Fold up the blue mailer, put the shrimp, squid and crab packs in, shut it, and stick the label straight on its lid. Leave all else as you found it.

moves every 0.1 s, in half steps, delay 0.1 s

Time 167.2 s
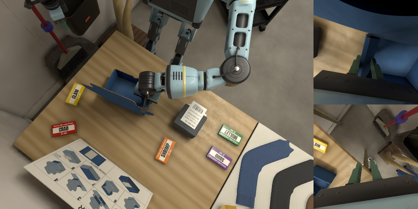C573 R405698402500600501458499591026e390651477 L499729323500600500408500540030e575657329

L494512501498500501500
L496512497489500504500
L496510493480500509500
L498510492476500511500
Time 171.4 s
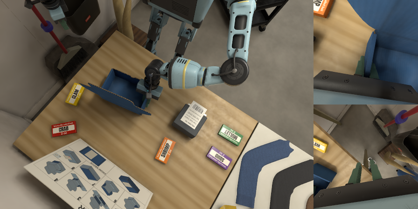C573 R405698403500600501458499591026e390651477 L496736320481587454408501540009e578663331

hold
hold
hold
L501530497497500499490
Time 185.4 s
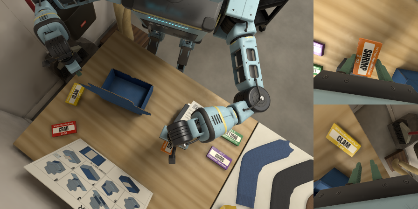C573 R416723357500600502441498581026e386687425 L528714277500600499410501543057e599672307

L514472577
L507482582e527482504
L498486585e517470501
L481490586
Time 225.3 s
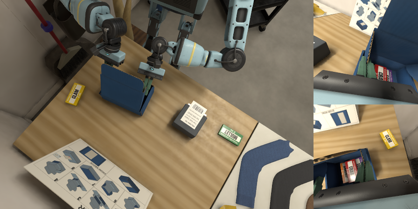C573 R455706345473581448413503549002e411669425 L496711326470543415405495531002e589687359

R507518510477500512500 L504516505476500510500
R504520509477498512500e497518519 L504518505476500510500
R504518509478498509500 L502516506478500509500
R502512506487500506500 L502510504487500506500
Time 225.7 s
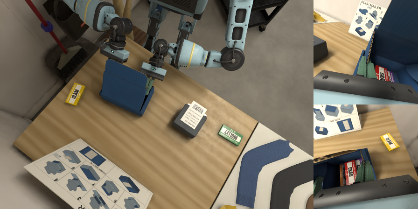C573 R456710347467568435412504548002e411673429 L497714327468525409405493532002e590691363

hold
L500500500
hold
R500500500500500500520
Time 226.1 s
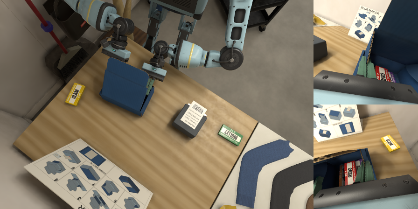C573 R456711348466565432412504548002e411674430 L497715328467522408405493532002e590691363

hold
hold
hold
hold
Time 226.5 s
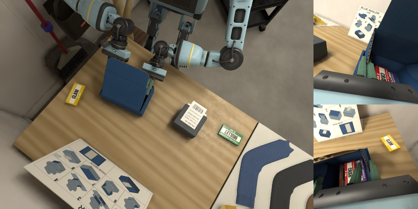C573 R456711348466565432412504548022e411674430 L497715328467522408405493532002e590691363

hold
R503492507500500500540
R505484517500500500540
R509474522503494501540
R511468526506488504500
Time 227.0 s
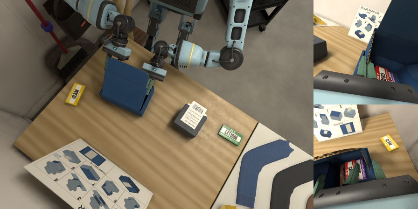C573 R458708351467566432412504546052e410673430 L497715328467522408405493532002e590691363

R513464525511480506500
R513464525517472508500e478460499
R511462521519470509500
R511460519519470509500
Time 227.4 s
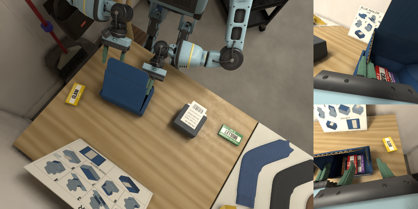C573 R460701356474570434405496532063e407668431 L497715328467522408405493532002e590691363

R511458515518468507500
R512458512518468507500
R510460509518470507500
R511458504518468507500
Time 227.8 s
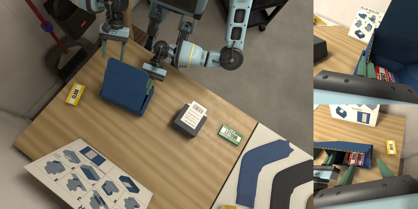C573 R463690359486579440401486505063e403657430 L497715328467522408405493532002e590692363

R511458500519468509500e496452486
R510458493517470510500
R510460489517470508500
R511462484518468507500
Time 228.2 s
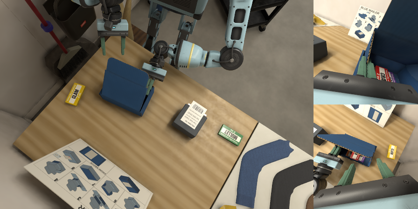C573 R465683359493585447403481482063e403650427 L497715328467522408405493532002e590691363

R512464477518468507500
R512468473519470509500
R511474469519470509500
R512478467517468508500
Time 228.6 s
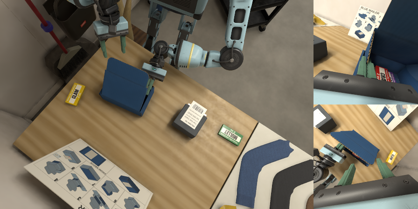C573 R467675354498591459412479457063e406642421 L497715328467522408405493532002e590691363

R513486464517468508500
R512492462517468510500
R511498460517470510500
R511502460517470508500
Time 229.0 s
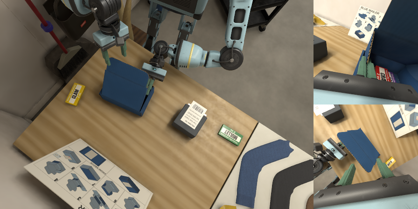C573 R470672344501596473428482433063e415637411 L497715328467522408405493532002e590691363

R509510461518470507500
R508516462519468509500
R508522464517468510500
R506526469515470509500
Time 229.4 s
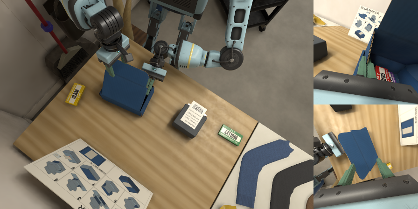C573 R472675336499599487447489416063e426635403 L497715328467522408405493532002e590691363

R503530477511476506500
R502532484509482505500
R501528491506490504500
R500522496
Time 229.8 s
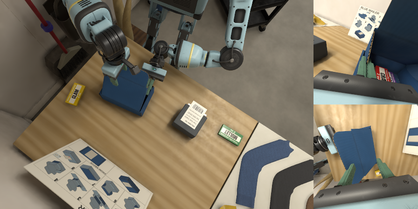C573 R473681332497600494460494409063e432637400 L497715328467522408405493532002e590691363

hold
R499504498
hold
R500500500
R501502502
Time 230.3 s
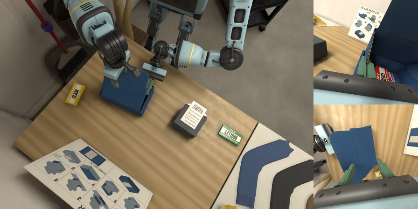C573 R473683332497600495460494408063e433638399 L497715328467522408405493532002e590691363

R506510513e489500505
R509518522
R508516525
R508510523502500499500
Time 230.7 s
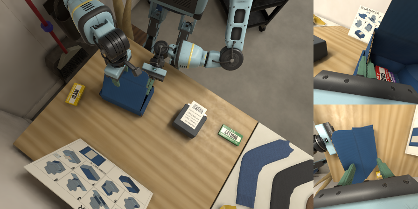C573 R474686335496600494460493409063e430639401 L497715328467521408406493532002e590692363

R508512518 L501500497500500500500
R508516514504500498500
R506522513
R505524511
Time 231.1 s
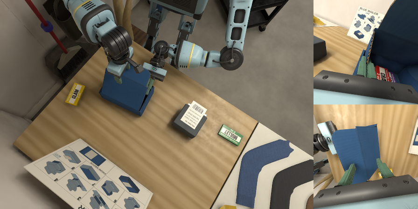C573 R475688338497600495460494409063e429640401 L497715328466520408406493533002e590692363

R504526509502498499500
R503528507
R504530509502500499500
R505530511504500498500
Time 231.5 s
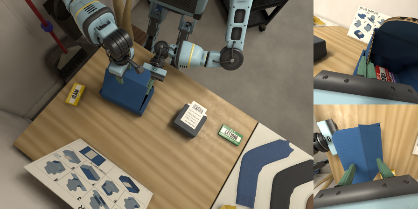C573 R476692339498600496460495408063e429643402 L497716328466521408406493533002e590692363

R503530507
R501530502
R497530497
R496528495503500501500
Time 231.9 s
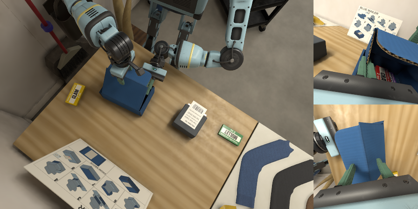C573 R476697340499600497460497408063e429646402 L497716328466521408406493533002e590692363

R495526493
R494524492502500499500
R493524490
R493520488
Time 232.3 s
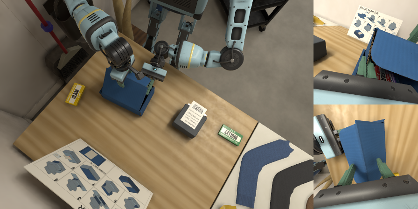C573 R475702339499600499460499409063e431648401 L497716328466521408406493533002e590692363

R495518489
R495512489
R494510492
R494508492
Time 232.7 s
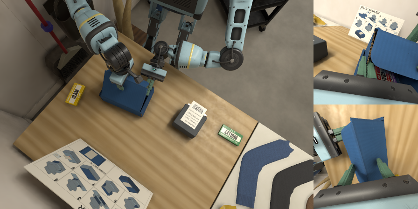C573 R475704337499600500460499408064e432649401 L498715327468522408405493532002e590692363

R498506494
hold
hold
R498504496498500501493
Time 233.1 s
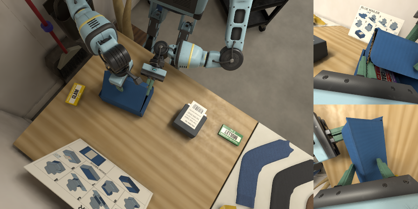C573 R474705336499600500460499408064e432649401 L498715327468522408405493532002e590692363

hold
hold
R500504500500500500497
hold
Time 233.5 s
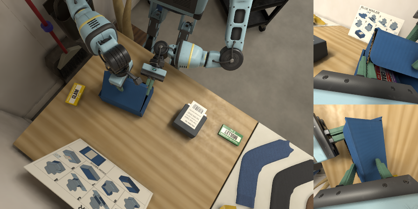C573 R474705336499600499460499408058e432649401 L498715327468522408405493532002e590692363

hold
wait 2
L503498501499502503515
R502502499502500499503 L506498499499502503512
hold
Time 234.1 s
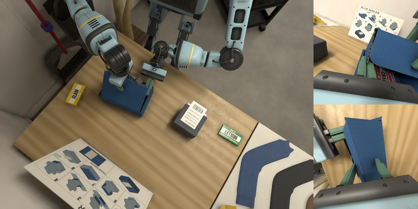C573 R474705336499600499460498408056e432649401 L498715327467522408406493532005e590692363

R500502500500500500497 L504502498
hold
hold
hold
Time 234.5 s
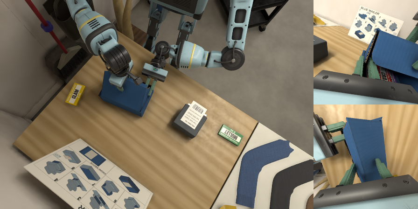C573 R474705336499600499460499408057e432649401 L498715327466521408406492533014e591691363

hold
L507496517
L512492534e506502504
L515490544
L518488542
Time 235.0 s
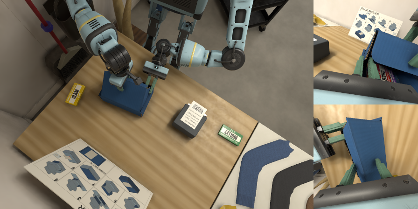C573 R474705336499600499460499408057e432649401 L500714331466521408406492533014e592692363

L541484544500510500500
L563476540500520500500e586472493
L576476524500522500500
L573476503500520500500
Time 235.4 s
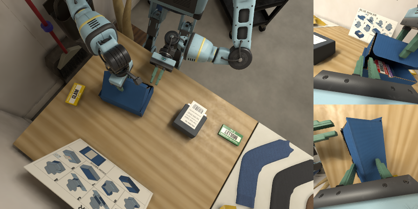C573 R474705336499600499460499408057e432649401 L511710341458521412409492541014e608688363

L562482493500516500500
L546490491500512500500e565456500
L525496493
hold
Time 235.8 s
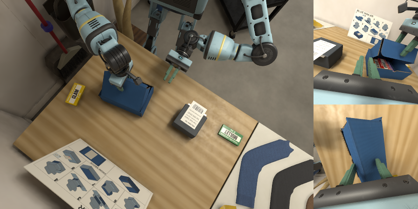C573 R474705336499600499460499408057e432649401 L522707340449522417414492550014e622680364

hold
hold
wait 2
L498500496
hold
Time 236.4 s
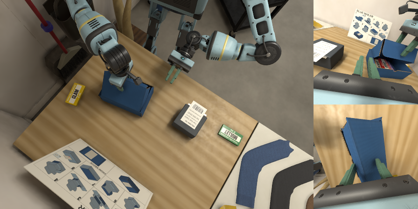C573 R474705336499600499460499408057e432649401 L523707340449522417414492551014e623679364

L499500498
hold
hold
R503508503493500503500
R505514507485500506500
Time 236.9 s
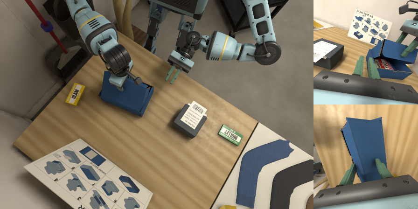C573 R474705336498600498460498408057e432649401 L523707339449522417414492551014e623679364

R506518508482500508500e478502514
R504520509482500508500
R504520509481500506500
R503520507481500506500
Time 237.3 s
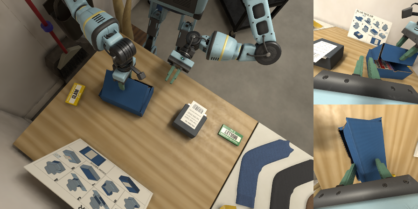C573 R475709338492598483461481410057e427651404 L523707340449522417414492551014e623679364

R503520507482500508500
R502518506483500507500
R502512504489500505500
hold
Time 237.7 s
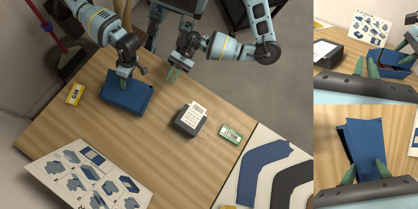C573 R476712339488595472462469413057e425652406 L523707340449522417414492551014e623679364

R500504500
hold
R500504500500500500500
R501510502493500503500
R502518504485500506500
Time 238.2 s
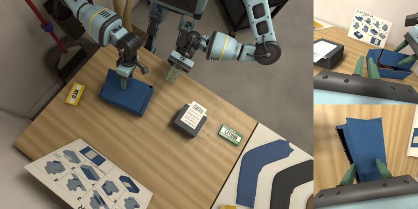C573 R476712340486594469463466414057e425653406 L523707340449522417414492551014e623679364

R502522504482500508500
R502522504480500509500
R502522504480500509500
R501522502483500507500
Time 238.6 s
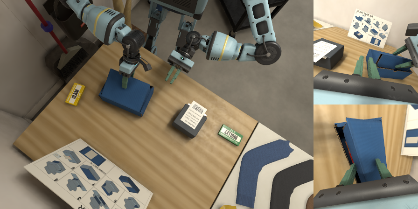C573 R476716340481588457465453419057e424655407 L523707340449522417414492551014e623679364

R499514503502498499500
R499506503523498492500
R499500503532498488500
R500502504533500486500e509486490
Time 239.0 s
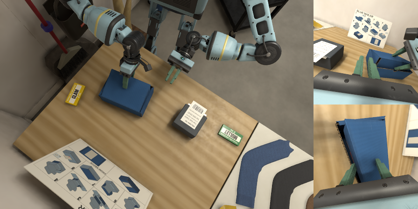C573 R477718341483591461465458417057e424656408 L523707340449521417414492551014e623679364

R500502504533500486500
R500504504531500487500
R502506504531500487500
R502508504532500488500
